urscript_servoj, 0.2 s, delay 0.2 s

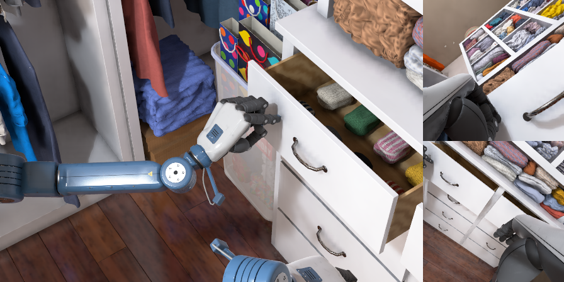R joints 49 74 -40 115 -116 73 -144, 692 -463 981, 0 0 -100, 100 0 0, 136, tips 21 -15 175, 30 148 177, 6 149 178, -18 150 173, -40 147 146. L joints 35 7 -42 71 -92 -39 111, 995 26 902, 97 0 -26, -26 0 -97, 0, tips 30 -63 114, 25 -66 176, 8 -62 106, -15 -57 94, -32 -55 85. Torso joints 310. Camera 230 -927 2156, 35 58 -74, 84 -55 -3
servoj([0.8604, 1.2973, -0.6956, 2.0088, -2.0323, 1.2783, -2.5113]) # right
rq_move(0) # right
set_thumb([0.021, -0.015, 0.175]) # right
set_index([0.030, 0.148, 0.177]) # right
set_middle([0.006, 0.149, 0.178]) # right
set_ring([-0.018, 0.150, 0.173]) # right
set_little([-0.040, 0.147, 0.146]) # right
servoj([0.6187, 0.1267, -0.7278, 1.2469, -1.6094, -0.6803, 1.9358]) # left
rq_move(255) # left
set_thumb([0.030, -0.063, 0.114]) # left
set_index([0.025, -0.066, 0.176]) # left
set_middle([0.008, -0.062, 0.106]) # left
set_ring([-0.015, -0.057, 0.094]) # left
set_little([-0.032, -0.055, 0.085]) # left
set_torso([0.310])

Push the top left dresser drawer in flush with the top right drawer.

servoj([0.6280, 0.1230, -0.7302, 1.2312, -1.6133, -0.6809, 1.9454]) # left
set_index([0.024, -0.069, 0.177]) # left
set_little([-0.032, -0.055, 0.084]) # left
